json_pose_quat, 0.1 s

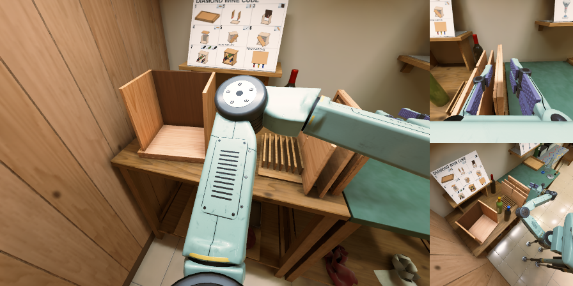R 537 -478 309, 91 -37 -17, -38 -92 -3, 35. Base. Camera 241 -10 508, 78 -9 -63, -11 -99 0
{"arm": {"position": [0.537, -0.478, 0.309], "rotation": [0.115, 0.750, -0.157, 0.633], "gripper": 0.035}, "base": [0.000, 0.000, 0.000]}

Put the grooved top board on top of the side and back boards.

{"arm": {"position": [0.545, -0.479, 0.282], "rotation": [0.121, 0.738, -0.152, 0.646]}}
